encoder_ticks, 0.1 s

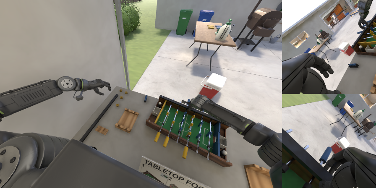R joints 67 32 -91 79 36 -60 72, 619 -170 91, -2 -5 -100, 99 -15 -1, 20, tips 13 22 105, 20 55 105, 4 55 105, -8 35 47, -19 35 43. L joints 100 106 -114 120 110 -28 -36, 418 377 255, 28 -17 -95, -81 49 -32, 35, tips 13 -16 104, 20 -63 106, 5 -63 105, -8 -33 56, -18 -33 50. Torso joints 793. Base. Camera 126 29 681, 62 24 -75, 36 -93 0
2807,2417,1010,2945,2453,1368,2869,20,13,22,105,20,55,105,4,55,105,-8,35,47,-19,35,43,3191,3259,750,3415,3296,1734,1640,35,13,-16,104,20,-63,106,5,-63,105,-8,-33,56,-18,-33,50,793,0,0,2048

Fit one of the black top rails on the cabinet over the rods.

2812,2421,1013,2955,2458,1360,2867,23,13,20,105,20,57,105,4,56,105,-8,35,47,-18,35,43,3249,3180,626,3219,3571,1507,1168,35,13,-16,104,20,-63,106,5,-63,105,-8,-33,56,-17,-33,50,793,0,0,2048
